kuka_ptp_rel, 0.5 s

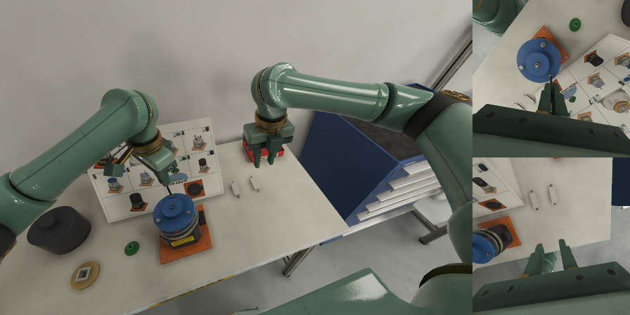R joints 85 47 -80 113 126 -118 107, 422 -202 260, 0 0 -100, -2 -100 0, 30. L joints 70 18 -63 95 121 -141 -114, 462 66 236, 1 -1 -100, 82 57 0, 4. Torso joints 411. Base. Camera 120 -25 629, 66 -21 -72, -31 -95 0

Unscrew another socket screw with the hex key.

R: PTP_REL {A1 -0.06, A2 -0.01, A3 0.00, A4 -0.04, A5 -0.06, A6 0.03, A7 -0.05}
L: PTP_REL {A1 0.00, A2 -0.01, A3 -0.04, A4 -0.22, A5 0.00, A6 0.09, A7 -1.81}
L: GRIP(0.0)
